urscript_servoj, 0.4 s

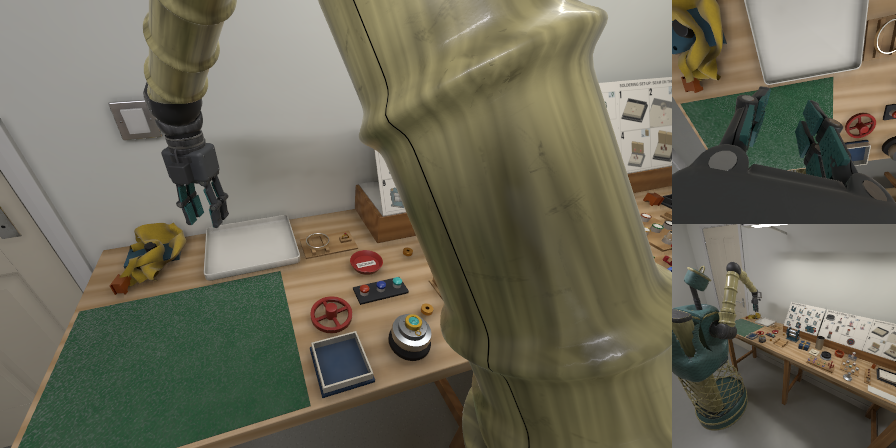R joints 151 -10 12 95 3 -55 49, 748 -33 201, 0 0 -100, -58 -81 0, 46. Torso joints 553. Base. Head -26 35. Camera 130 -38 568, 73 -36 -58, -44 -90 0
servoj([2.6396, -0.1661, 0.2046, 1.6663, 0.0533, -0.9549, 0.8522])
rq_move(150)
set_torso([0.553])
set_base([0.000, 0.000, 0.0000])
set_head([-0.4506, 0.6182])

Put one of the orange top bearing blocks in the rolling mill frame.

servoj([2.6405, -0.1636, 0.2043, 1.6693, 0.0533, -0.9514, 0.8505])
rq_move(151)
set_base([0.000, 0.000, 0.1620])
set_head([-0.4490, 0.6182])
